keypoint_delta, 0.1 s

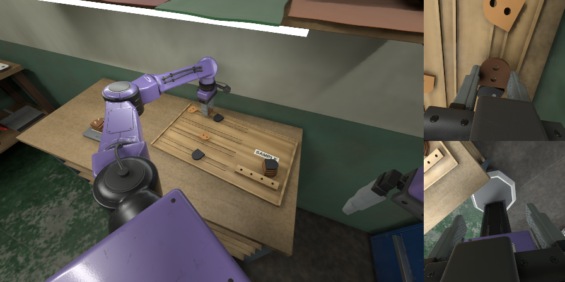R 254 269 51, 0 100 0, 64 0 -77, 94. L -19 547 639, 0 100 0, 48 0 88, 44. Base. Head 50 51. Camera 597, 0 78 63, 100 0 0

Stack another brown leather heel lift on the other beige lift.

R500500499 L483461494498500489501500511 B500500500
